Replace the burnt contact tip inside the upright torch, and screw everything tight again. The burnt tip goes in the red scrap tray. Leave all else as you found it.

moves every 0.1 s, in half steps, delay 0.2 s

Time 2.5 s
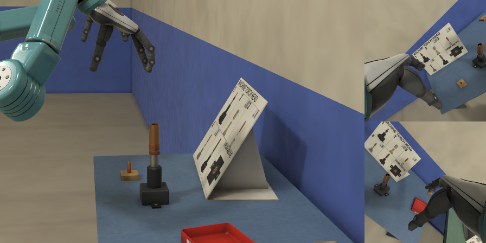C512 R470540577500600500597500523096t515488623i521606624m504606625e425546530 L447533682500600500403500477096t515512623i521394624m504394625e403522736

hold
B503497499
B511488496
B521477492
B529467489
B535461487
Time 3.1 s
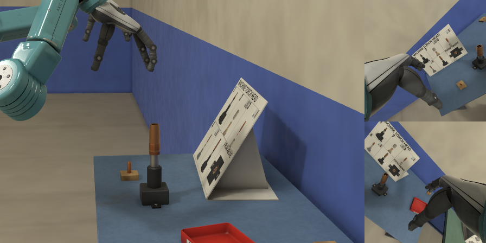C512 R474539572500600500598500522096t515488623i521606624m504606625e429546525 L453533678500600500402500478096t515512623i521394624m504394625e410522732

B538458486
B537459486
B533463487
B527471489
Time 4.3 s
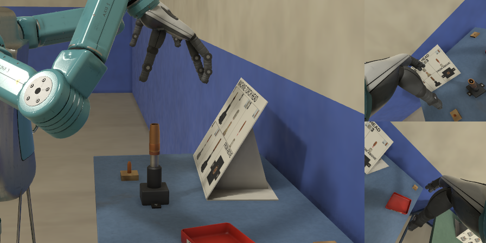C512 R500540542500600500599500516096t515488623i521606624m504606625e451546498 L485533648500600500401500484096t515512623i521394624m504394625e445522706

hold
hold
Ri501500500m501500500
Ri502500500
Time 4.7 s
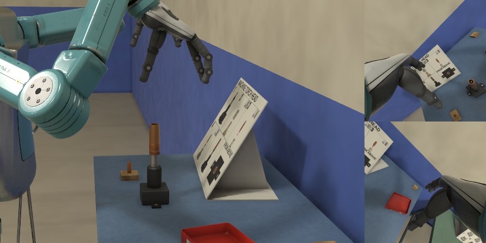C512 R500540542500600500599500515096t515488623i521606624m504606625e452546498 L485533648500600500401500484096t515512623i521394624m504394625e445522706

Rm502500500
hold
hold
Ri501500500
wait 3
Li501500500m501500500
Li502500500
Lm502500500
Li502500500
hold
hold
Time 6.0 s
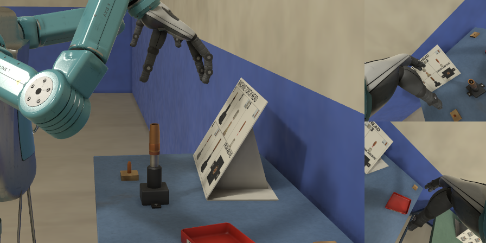C512 R500540542500600500599500515096t515488623i524605624m506606625e452546498 L485533648500600500401500484096t515512623i524395624m506394625e445522706

hold
L501508491500520500500t500498501i500505501m500502500e491496515
L501518482500544500500t500493501i500511501m500508500e479490533
L501530476500568500500t500488501i500514501m500512500e477506538
L500538470500586500500t500487501i500512500m500512500e484536533
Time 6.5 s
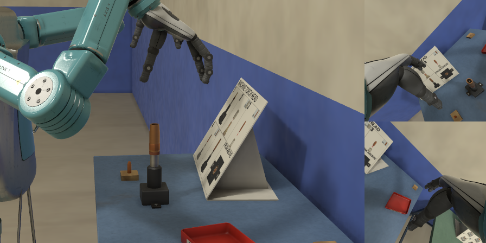C512 R500540542500600500599500515096t515488623i524605624m506606625e452546498 L486535646500600500400500500096t515510624i524400625m506396625e443521709

L502544464498598501500t500490501i500511500m500512500e493552518
L503544462498602501500i500510500m500512500
L505544461498604501500t500497498i500504500m500511500
L503546460498604501500t500493499i500504500m500505500
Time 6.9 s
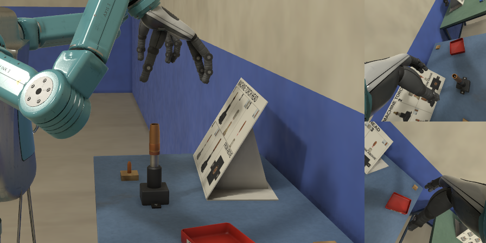C512 R500540542500600500599500516096t515488623i524605624m506606625e452546498 L486543639499600501422499563068t515497625i524415626m506412625e442529713

L501548461497604499500t500491499m500503500
L501550462499606498500t500489500i499508499m500507499
L503550466499606498500t500499500i500501500m500501500
L503550471500604500500t500495500i500502500m500502500
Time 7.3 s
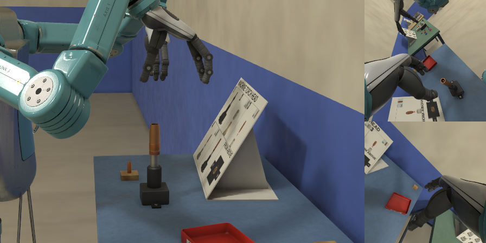C512 R500540542500600500599500515096t515488623i524605624m506606625e452546498 L486554631500600500488500599054t515488624i524420625m506419625e447538704

L501552478500604500500t500501500i501497500m500497500e530486418
L499554483499606498500i500498500e527456421
L500556489499604498500e521448417
L499558494501602497500e517456406
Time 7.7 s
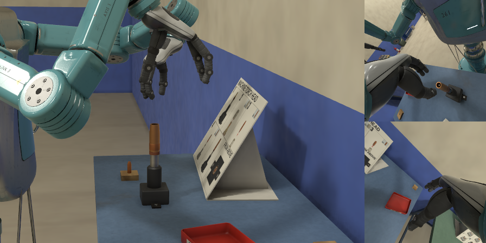C512 R500540542500600500599500515096t515488623i524605624m506606625e452546498 L486566626499600500569501573052t515487624i524420625m506419625e453536686

L501558497501602497500e507464399
L503556501499596498500e502482403
L503554503499572498500
L503556501500544500500
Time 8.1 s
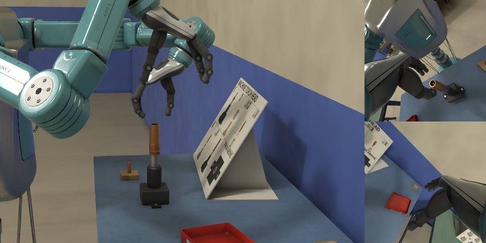C512 R500540542500600500599500515096t515488623i524605624m506606625e452546498 L486577625500600500598500517053t515487624i524419625m506418625e455529666

L500552500502522499500
L499544498
L500526500
hold
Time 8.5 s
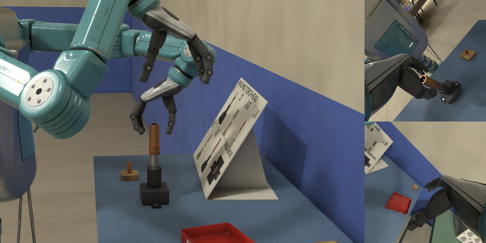C512 R500540542500600500599500515096t515488623i524605624m506606625e452546498 L486588625500600500600500496053t515487624i524419625m506418625e455534660

L500500500
hold
Lt500497500i500503500m500502500
L499500498t500492500i500508500m500508500
L498500496t500488500i500512500m500511500
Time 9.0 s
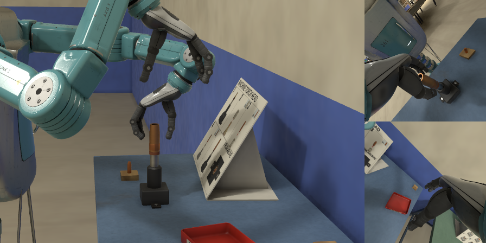C512 R500540542500600500599500516096t515488623i524605624m506606625e452546498 L486589625500600500600500496053t515487624i524419625m506419625e455535660

Lt500489500i500512500m500511500
L499500498500496500500t500489500i500512500m500511500
L497500499500474500500t500491500i500505500m500510500
L498500501500446500500t500496500i500505500m500504500
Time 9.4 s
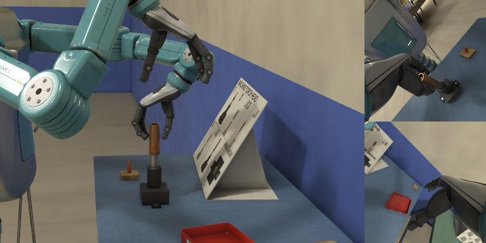C512 R500540542500600500599500515096t515488623i524605624m506606625e452546498 L486589625500600500600500498027t515474625i524433626m506431625e455535660

L498500501498420501500t500499499i500501499m500499500e501502589
L500500500498400501500t503481494i499510497m500507497
L500500500500392500500t505466485i497517494m499515493
L498498501500392500500t506459480i497521492m499519491e475500621
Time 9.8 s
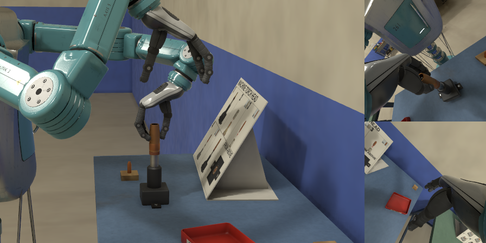C512 R500540542500600500599500516096t515488623i524605624m506606625e452546498 L486589625500600501587499549021t514472624i524437625m506435625e455536676

L499498498497390499500t509462481i496519492
L501496497497390499500t512463483i496518493e464480600
L502496499497398499500t514467485i496515494m500518492
L502498499497406499500t512471488i497515495m500515494e470446558
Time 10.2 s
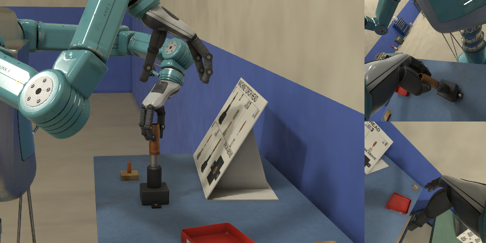C512 R500540542500600500599500516096t515488623i524605624m506606625e452546498 L486589625500600501526499597017t510469623i524439625m506435625e449535700

L502498499498414501500t508474490i498514495m500512495
L500500500498424501500t505478492i498512496m499510496e486428513
L498500501500432500500t503481494i498511497m500508497
L497500499501434502500t502484495i498510497m500506498e497468497
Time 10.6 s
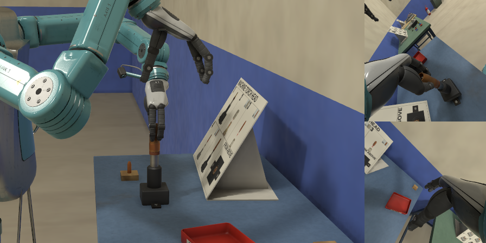C512 R500540542500600500599500515096t515488623i524605624m506606625e452546498 L486589625500600500463500593018t517470624i524437626m506437625e444522708

L497500499501430502500e502520504
L498500501500424500500m500507497e508546499
L500498500501414497500t504482494i498512496m500509496
L501498497502402499500t504479493i497514495m500511495
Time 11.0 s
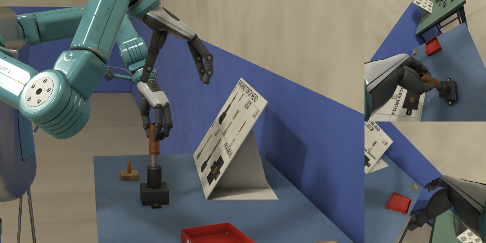C512 R500540542500600500599500515096t515488623i524605624m506606625e452546498 L486589624499600499418500557019t516470624i524436626m506436625e444523708

L502498499502394499500t504477492i497515495m500512495e534502427
L502498499502390499500t503476491
L500498500502390499500t503474490i497516494e533506403
L500500500502390499500e527504400
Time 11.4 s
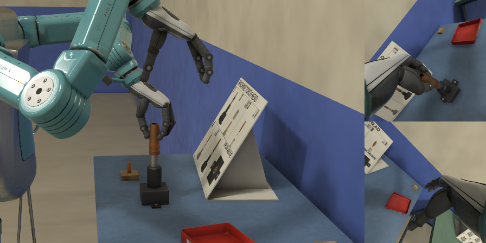C512 R500540542500600500599500515096t515488623i524605624m506606625e451546498 L486589624499600499400499494018t517470624i524437626m506437625e451525695

L501500502504390500500e520504403
L501500502504390500500e513510403
L501500502503390501500t502475491i498515495
L501498502502390499500e502524428
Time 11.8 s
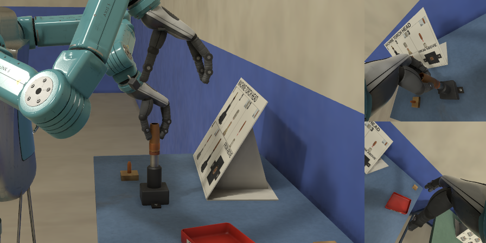C512 R500540542500600500599500515096t515488623i524605624m506606625e452546498 L486589624500600499435499424018t517470624i523437625m506437625e455526675

L499498503502392499500t502476491i498514495m500509496e498502429
L499500503502392499500e495490437
L499500503500408500500t501477493i498513496m500508497e494482450
L496500502501440502500t501478493i498512496m500507497e489454455
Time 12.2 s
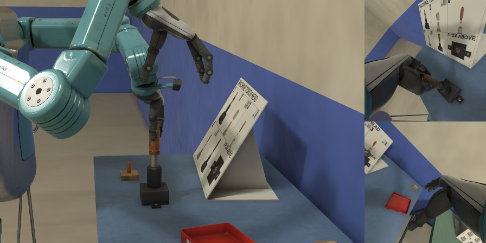C512 R500540542500600500599500515096t515488623i524605624m506606625e452546498 L486589624500600500510500401018t517471624i524437625m506438624e455528660

L498500501501462502500e482434451
L499500503500468500500t501479493e480442454
L499498503499476498500i498511496m500506497e488466466
L499498503500488500500
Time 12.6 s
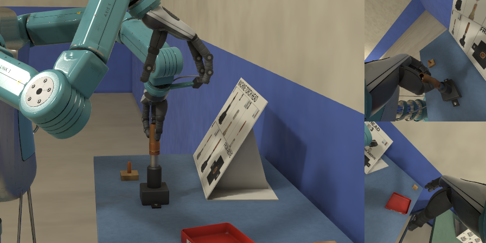C512 R500540542500600500599500515096t515488623i524605624m506606625e452546498 L486588624500600500545500411018t516471624i524438625m506438624e452518650

L499500503
Lt502477492i497512496m500508497
hold
Lt501488496i499506498m500504498
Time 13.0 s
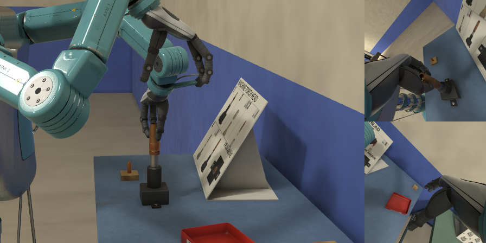C512 R500540542500600500599500515096t515488623i524605624m506606625e451546498 L486588624500600500551500414018t516471624i524438625m506437624e451516649

Lt500501500i501500500m500500499
L499500503500508500500i501499500m500499500
L498500501500514500500t500501500i500498500m500498500
L500500500500526500500t500501500i500498500m500497500e505500511
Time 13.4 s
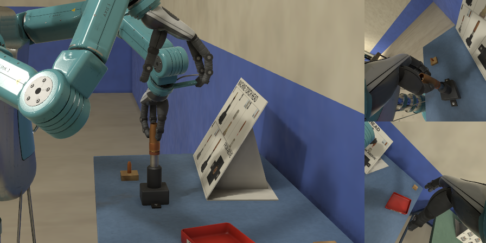C512 R500540542500600500599500515096t515488623i524605624m506606625e451546498 L486588625500600500549500413021t516473624i525437625m506437624e451516649

L500500500500546500500t500502500i500497500m500497500e509504531
L499502503500568500500t499507500i500491500m500492501e512506545
L499502503500590500500t499508500i499492500e514510559
L500498500500602500500t499505500e514522574
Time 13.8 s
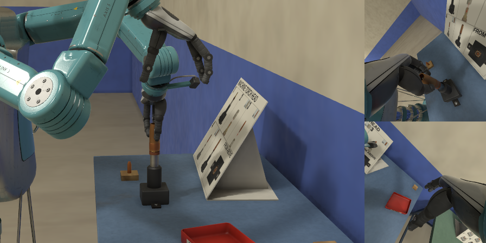C512 R500540542500600500599500516096t515488623i524605624m506606625e452546498 L486589625500600500518500402028t516476625i525433625m506433624e453516655

L499500498500606500500t500501500e514542583
L502498499499606498500
L502500499499606498500
L500500500500606500500e491492582
